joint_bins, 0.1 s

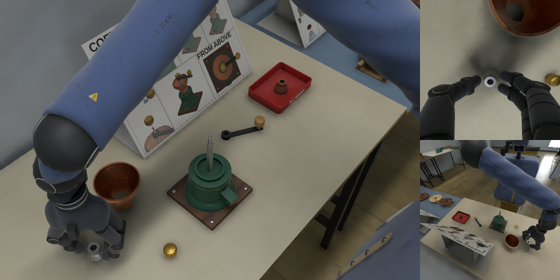R joints 121 -10 -109 101 -60 25 -23, 564 301 38, 0 0 -100, -70 -71 0, 36, tips 0 -30 177, 15 29 178, -15 28 178. Torso joints 493. Camera 103 434 873, 45 -45 -77, -71 -70 0

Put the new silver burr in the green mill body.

128 128 128 128 128 128 128 60 128 128 128 128 128 128 128 128 128 128
